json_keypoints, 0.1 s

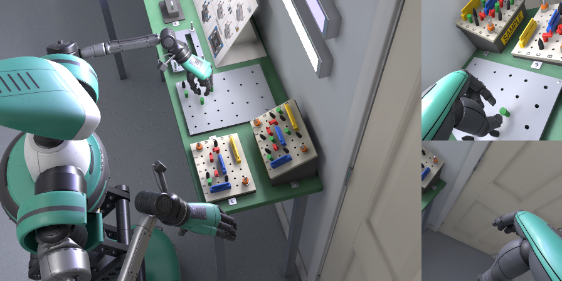R 350 -225 340, 0 0 -100, 100 0 0, 96, tips 15 -12 123, 21 106 124, 4 106 125, -13 107 122, -28 104 102. L 403 404 59, -1 -11 -99, -89 46 -4, 8, tips 14 -30 125, 15 -64 126, 6 -43 74, -9 -40 66, -21 -39 59. Base. Camera 336 -831 1652, 4 55 -84, 99 -14 -4
{"right": {"points": [350.0, -224.6, 460.5, 292.2, -224.6, 340.4, 408.2, -224.6, 340.5], "thumb": [14.9, -12.0, 123.1], "index": [21.1, 105.7, 124.2], "middle": [3.9, 106.2, 125.3], "ring": [-12.5, 106.7, 121.6], "little": [-28.1, 104.4, 102.2]}, "left": {"points": [404.0, 418.2, 178.6, 390.1, 411.0, 58.8, 415.3, 397.9, 60.0], "thumb": [14.5, -29.9, 124.9], "index": [15.1, -63.6, 125.8], "middle": [6.2, -43.0, 73.8], "ring": [-9.5, -40.0, 66.0], "little": [-21.1, -39.2, 59.5]}, "base": [0.0, 0.0, 0.000]}

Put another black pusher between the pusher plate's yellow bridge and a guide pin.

{"right": {"thumb": [14.9, -11.9, 123.1]}, "left": {"points": [395.4, 438.9, 175.9, 386.4, 443.0, 55.5, 410.3, 427.4, 56.6], "thumb": [14.6, -29.8, 124.9], "index": [14.9, -63.4, 125.8], "middle": [6.1, -43.1, 73.6], "ring": [-9.5, -39.9, 65.9], "little": [-20.8, -39.2, 59.2]}}
